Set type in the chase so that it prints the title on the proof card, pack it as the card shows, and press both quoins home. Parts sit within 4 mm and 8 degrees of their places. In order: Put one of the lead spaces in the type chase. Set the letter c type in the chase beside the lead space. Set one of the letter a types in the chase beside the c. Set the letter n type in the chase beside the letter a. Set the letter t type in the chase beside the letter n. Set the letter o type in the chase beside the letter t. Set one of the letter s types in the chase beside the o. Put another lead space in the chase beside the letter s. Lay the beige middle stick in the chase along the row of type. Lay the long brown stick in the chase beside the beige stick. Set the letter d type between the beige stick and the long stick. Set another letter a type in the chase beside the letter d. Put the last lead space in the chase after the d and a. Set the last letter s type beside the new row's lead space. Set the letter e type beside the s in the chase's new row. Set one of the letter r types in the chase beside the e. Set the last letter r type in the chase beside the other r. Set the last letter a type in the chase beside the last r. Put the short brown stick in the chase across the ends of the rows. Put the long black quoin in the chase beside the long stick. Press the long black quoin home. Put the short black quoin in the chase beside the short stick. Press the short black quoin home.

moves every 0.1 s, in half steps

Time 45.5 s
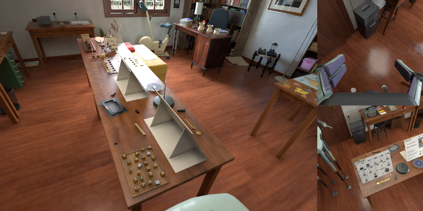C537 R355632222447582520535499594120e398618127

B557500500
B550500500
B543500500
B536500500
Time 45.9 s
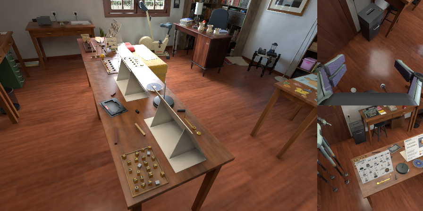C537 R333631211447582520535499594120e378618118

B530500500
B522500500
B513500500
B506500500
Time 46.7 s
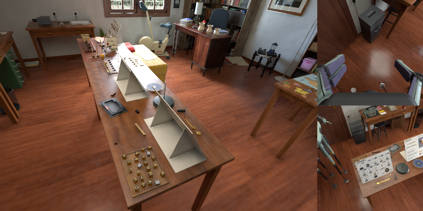C537 R322631210447582522537500593120e365618115

B515500471
B518499465
B521499459
B524499453
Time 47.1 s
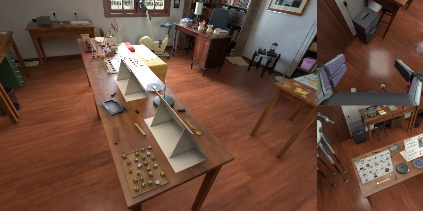C537 R316631222449582527546500589120e350618123

B526499447
B528498442
B531498437
B533498434
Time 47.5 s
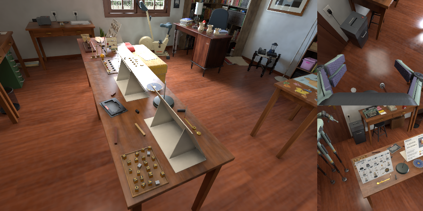C537 R309631243455582535560500580120e326618140

B535498430
B537497426
B538497424
B540497419
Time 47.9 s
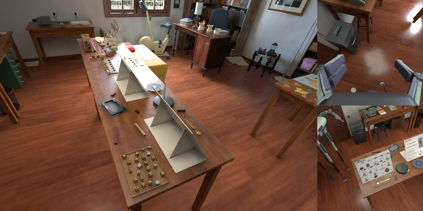C537 R306631272463582544576500565120e300618168

B540497419
B541497417
B542496415
B543496414
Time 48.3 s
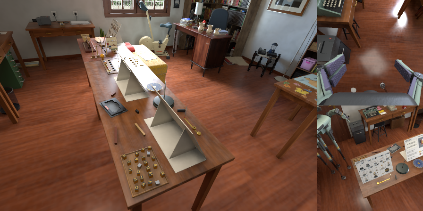C537 R309631304475582551590500545120e278618205

B542497416
B541497418
B540497419
B541497418
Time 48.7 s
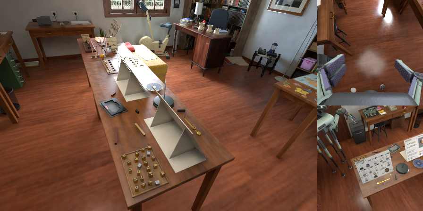C537 R320631335488582556598500521120e266618247

B539497421
B539497422
B536497426
B534498431
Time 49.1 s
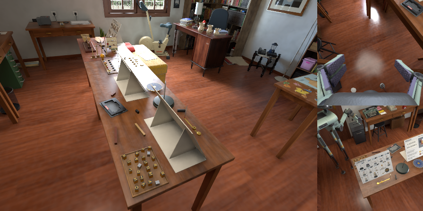C537 R337631361501582557600500499120e264618287

B533498434
B530498440
B528498443
B526499448
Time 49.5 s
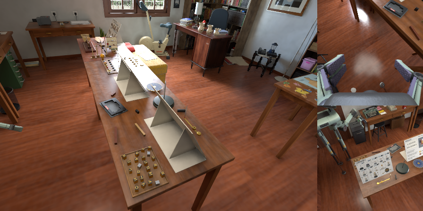C537 R355631378511582556598500481120e270618318

B523499454
B520499461
B516499467
B513500473
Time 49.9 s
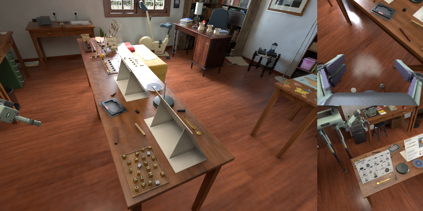C537 R368631387518582554595500469120e276618339

B510500479
B507500486
B504500492
B503501495
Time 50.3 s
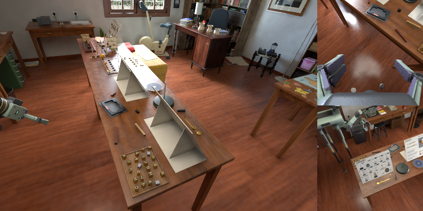C537 R373631391521582553593500464120e279618346

B506502490
B511504480
B518507468
B524509457
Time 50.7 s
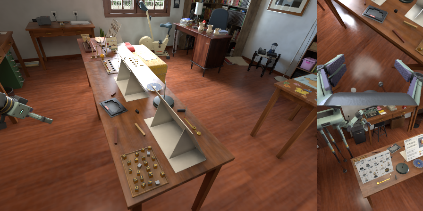C537 R378631393524582552591500459120e282618354

B529510448
B534511439
B538512434
B541513428
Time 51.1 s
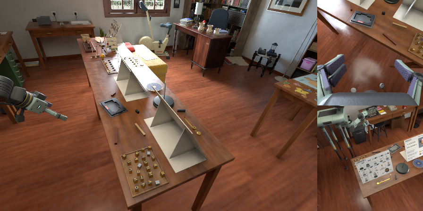C537 R394631401532582547583500444120e292618380

B542513424
B543513422
B544514422
B544514423
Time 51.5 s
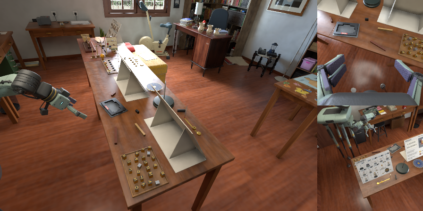C537 R417631408542582539568500427120e313618409

B542513424
B539512430
B535511437
B531510445
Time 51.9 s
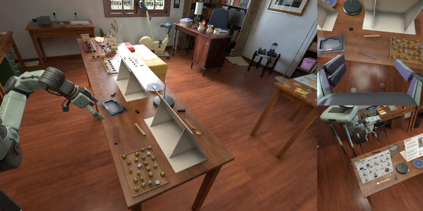C537 R438631409549582529552500414120e337618432

B526509452
B520508463
B514506473
B509503485
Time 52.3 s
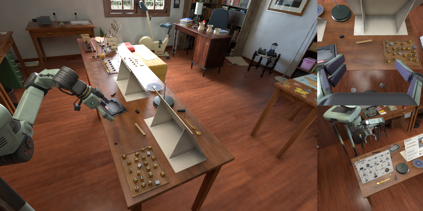C537 R450631408552582523541500409120e352618442

B504502493
B502504492
B504509482
B507515470
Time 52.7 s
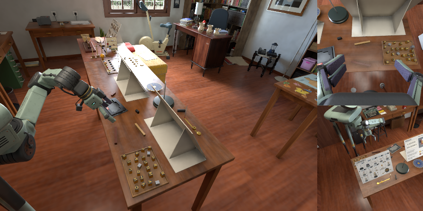C537 R452631406553582522538500408120e356618444

B511521459
B513526449
B516530440
B518533434
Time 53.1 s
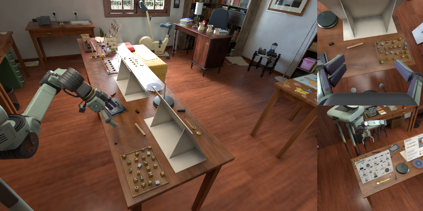C537 R458631399555582514525500403120e368618450

B520536428
B520538425
B521539421
B521538422
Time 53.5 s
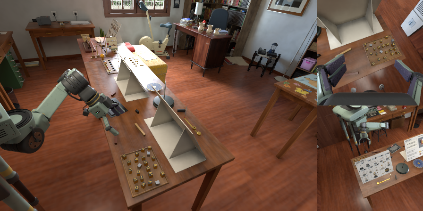C537 R465631388557582503506500400120e388618456

B521537424
B520536426
B519535430
B517532435
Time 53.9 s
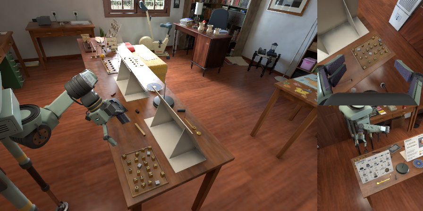C537 R470631373556582489481500402120e410618458

B514528444
B512524452
B509518463
B507513473
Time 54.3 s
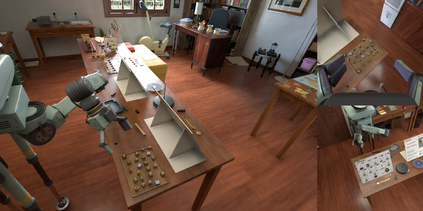C537 R471631364554582481467500406120e424618456

B504508484
hold
hold
hold
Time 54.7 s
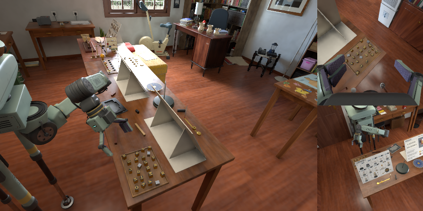C537 R471631362553582479465500406120e426618455

hold
hold
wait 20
R506504498500498502460
R514508495500494506460
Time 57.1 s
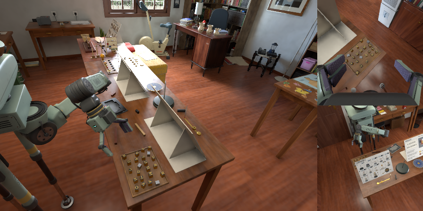C537 R471632361553582480465499406118e427618455

R524514493501490510460
R532520492501486514460
R541526489501482520460
R547528487501480522460
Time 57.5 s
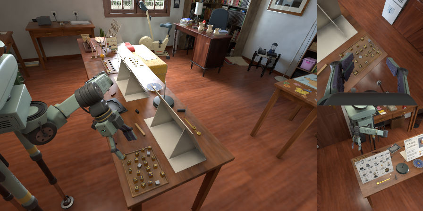C537 R477635360547587484473497404086e431616451

R553532485501478524460
R553530485501476524460
R553530485501476522460
R553530485501478522467
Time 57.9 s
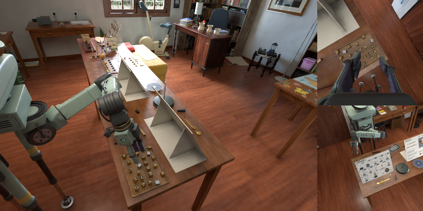C537 R489642356531595493492495400045e440613441

R553530485501478522500
R551530485501478522500e537496450
R547528485501478522500
R545526485501480520500
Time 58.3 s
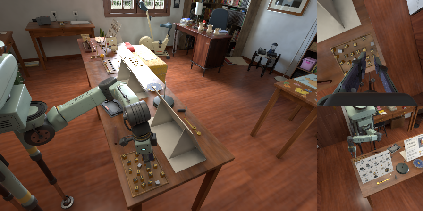C537 R500648353515599498509496400021e449613430

R537524488501482516500
R533520490501484514500
R528516492501488512500
R522512493500492508500
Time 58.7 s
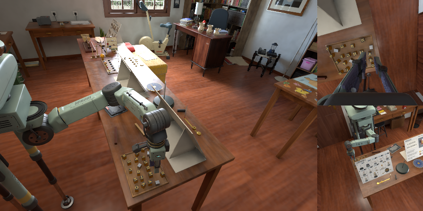C537 R507653351503600499521499402021e454615422

R516508495500494506500
R510504497500496504500
R504502498
hold
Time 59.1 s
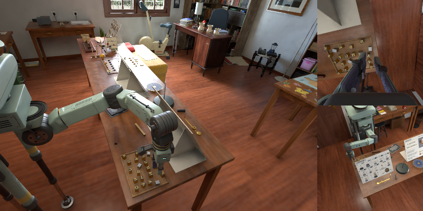C537 R509654350500600500524500403021e456616419

hold
R500500500
R500502500500500500497
R500510500500498500507
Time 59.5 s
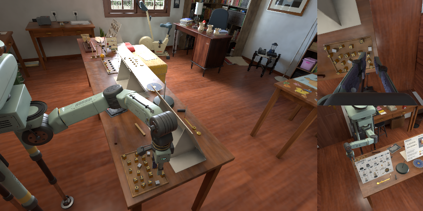C537 R509654350500600500524500403020e456616419

R502522502
R504540502502496500515
R504552500502494500500e500518508
R502558500500494500495
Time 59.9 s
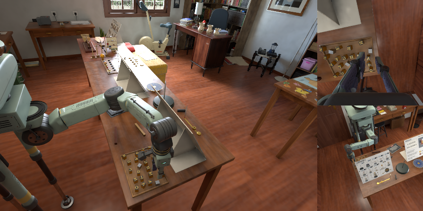C537 R510660350500600501526501403028e456619420

R502556502
R504550502500496500500
R504538500
R502526500500498498500
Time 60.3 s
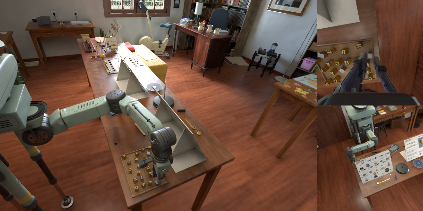C537 R511672350500600501529501404018e457625421

R500516500500498498500
R500510502500498500500
hold
hold
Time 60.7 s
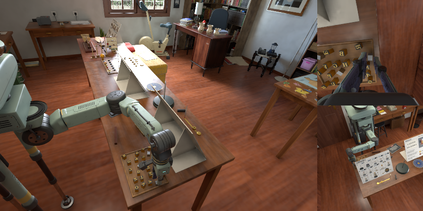C537 R511675350500600501530500405019e457626421

hold
R500500500
R500506500
R500510500
R500512500500502500500
R500510500e498498502
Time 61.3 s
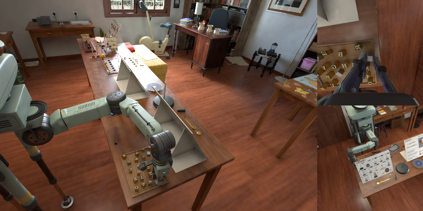C537 R511676350500600501530500404019e457627422

R498510500
R498510500
R500510500
R500510500
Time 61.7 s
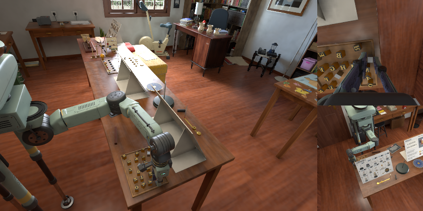C537 R510678350500600501529500404019e457627422

R500510500
R500508500
hold
hold
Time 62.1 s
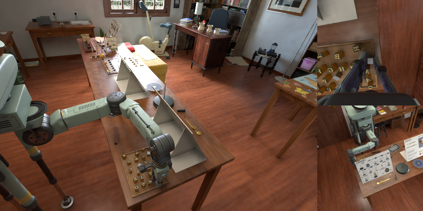C537 R510680350500600501529500404019e457628422

hold
R500500500500500500492
hold
hold
hold
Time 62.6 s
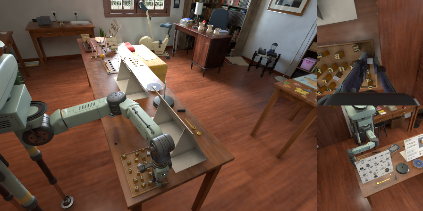C537 R510680350500600501529500404015e457628422

hold
hold
R500488500
R500472500
R500454502
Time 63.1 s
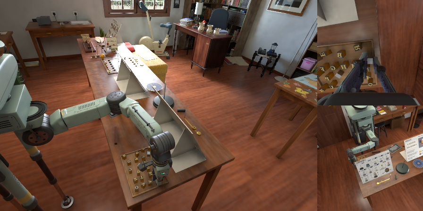C537 R510676350500600500529500404014e457627422

R495446510
R480454531500498500500e480472529
R464468558500496500500
R451484577500494500500
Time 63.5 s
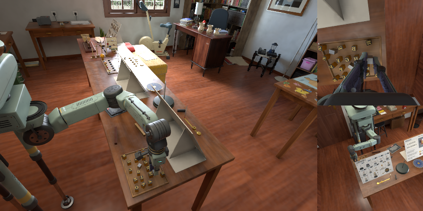C537 R505668359501600500531500405014e453622428

R443494588500492502500e443502584
R441500588500492502500
R441500588500494502500e433504578
R441500588500494502500e426498575
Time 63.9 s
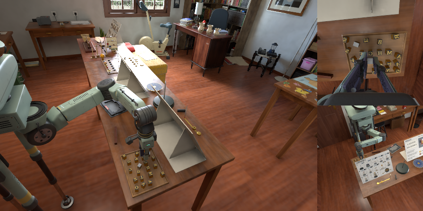C537 R493667377501600500536500407014e440623445

R441498588500492502500e414474567
R441498588500492502500e412474562
R441500590500494502500
R443500590500494502500e411506554
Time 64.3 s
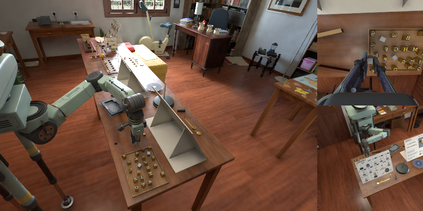C537 R481667396501600500540500409014e421620459

R444502592500494502500
R445498590500492502500
R443498588500492502500e400490534
R441500590500494502500e389474525
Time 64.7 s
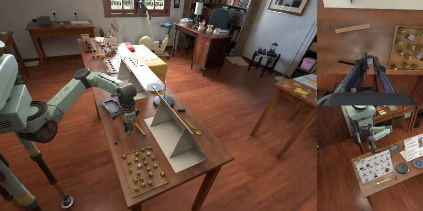C537 R469667415500600500545500411014e401622469

R439500590500494502500
R440500592500492502500e399510516
R442500592500492500500
R443500588502494500500e402494500
